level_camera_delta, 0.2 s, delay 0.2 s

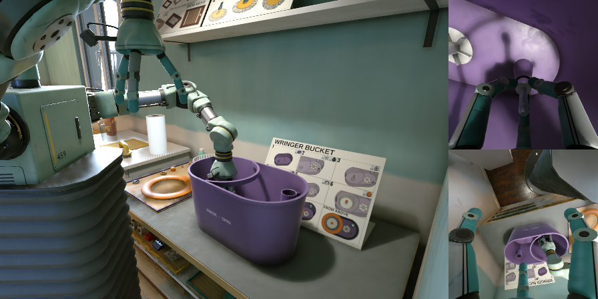R -162 52 524, 0 100 0, -2 0 100, 142, tips 0 -82 147, 71 41 147, -71 41 147. L -5 436 817, 0 100 0, -100 0 -4, 21, tips 0 18 146, 14 -11 146, -17 -7 146. Base. Camera 1332, 0 29 96, 100 1 0

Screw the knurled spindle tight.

R500500500500500500500 L500499499500500500507t500505500i504498500m496498500 B500500500
